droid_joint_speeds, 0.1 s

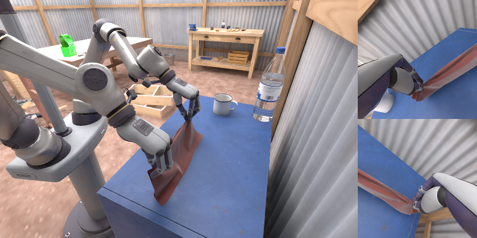R joints -1 15 110 -64 30 61, 560 -340 107, 2 -1 -100, 96 -28 3, 0, tips 16 44 137, 23 57 139, 6 57 138, -12 53 134. L joints -36 43 90 -70 29 70, 622 -86 104, 15 -4 -99, -95 27 -16, 0, tips 17 -42 138, 23 -56 138, 6 -54 137, -12 -53 134. Camera 658 -655 463, -11 83 -54, 99 12 -2

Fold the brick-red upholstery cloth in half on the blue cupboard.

[0.14, -0.20, 0.70, -0.93, -0.24, 0.94, 1.00, 0.000, 0.000, 0.000, 0.000, 0.000, 0.000, 0.000, 0.000, 0.000, 0.000, 0.000, 0.000, 0.05, -0.18, 0.66, -0.65, -0.14, 0.75, 1.00, 0.000, 0.000, 0.000, 0.000, 0.000, 0.000, 0.000, 0.000, 0.000, 0.000, 0.000, 0.000]
